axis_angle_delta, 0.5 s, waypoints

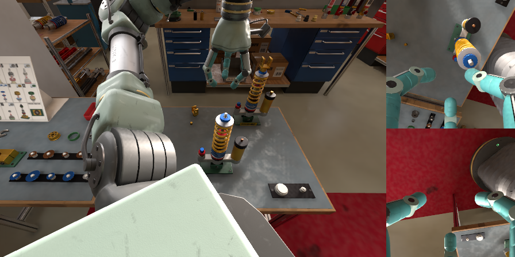R 335 -373 1131, 0 0 -100, -34 94 0, 73, tips 0 -44 146, 39 22 146, -38 22 146. L 334 381 1130, 0 0 -100, 35 -94 0, 46, tips 0 30 147, 27 -15 147, -27 -15 146. Base. Head 61 48. Camera 62 69 1370, 32 59 -74, 88 -48 0

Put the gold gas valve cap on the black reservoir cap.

right position: 0.0 0.0 0.0; gripper: 7.3; thumb: 0.0 0.0 0.0; index: 0.0 0.0 0.0; middle: 0.0 0.0 0.0
left position: 0.6 4.8 -8.3; rotation: 0.00 0.01 1.00 12.9; gripper: 2.9; thumb: 0.0 -0.6 0.0; index: -0.6 0.3 0.0; middle: 0.6 0.4 0.0
base: 0.0 0.0 0.0
